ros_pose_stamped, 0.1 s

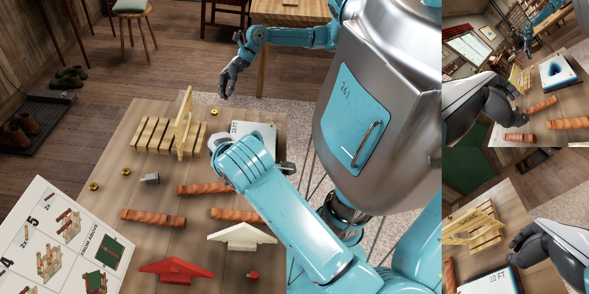R 330 -382 110, 32 82 -47, 49 -57 -66, 12, tips 15 34 124, 21 60 126, 4 61 125. L 432 45 233, 2 -18 -98, -12 98 -18, 43, tips 15 -18 124, 21 -76 125, 4 -76 125. Base. Camera 525 466 748, -14 -68 -72, -98 20 1
right_pose: {position: {x: 0.3300, y: -0.3822, z: 0.1097}, orientation: {x: -0.845, y: -0.152, z: -0.266, w: 0.439}}
right_gripper: {position: 0.0120}
right_thumb: {thumb_x: 0.0150, thumb_y: 0.0336, thumb_z: 0.1240}
right_index: {index_x: 0.0213, index_y: 0.0604, index_z: 0.1256}
right_middle: {middle_x: 0.0045, middle_y: 0.0608, middle_z: 0.1253}
left_pose: {position: {x: 0.4321, y: 0.0453, z: 0.2332}, orientation: {x: -0.062, y: 0.994, z: -0.091, w: 0.004}}
left_gripper: {position: 0.0430}
left_thumb: {thumb_x: 0.0153, thumb_y: -0.0178, thumb_z: 0.1244}
left_index: {index_x: 0.0212, index_y: -0.0757, index_z: 0.1253}
left_middle: {middle_x: 0.0042, middle_y: -0.0758, middle_z: 0.1252}
base: {forward: 0.0000, left: 0.0000, turn_left: 0.000}

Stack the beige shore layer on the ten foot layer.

right_pose: {position: {x: 0.3604, y: -0.3959, z: 0.1161}, orientation: {x: -0.810, y: -0.229, z: -0.357, w: 0.406}}
right_gripper: {position: 0.0121}
right_thumb: {thumb_x: 0.0152, thumb_y: 0.0338, thumb_z: 0.1239}
right_index: {index_x: 0.0213, index_y: 0.0603, index_z: 0.1256}
right_middle: {middle_x: 0.0044, middle_y: 0.0607, middle_z: 0.1253}
left_pose: {position: {x: 0.4324, y: 0.0452, z: 0.2335}, orientation: {x: -0.062, y: 0.994, z: -0.091, w: 0.004}}
left_gripper: {position: 0.0425}
left_thumb: {thumb_x: 0.0146, thumb_y: -0.0179, thumb_z: 0.1242}
left_index: {index_x: 0.0215, index_y: -0.0755, index_z: 0.1254}
left_middle: {middle_x: 0.0042, middle_y: -0.0752, middle_z: 0.1247}
base: {forward: -0.0001, left: 0.0000, turn_left: 0.000}
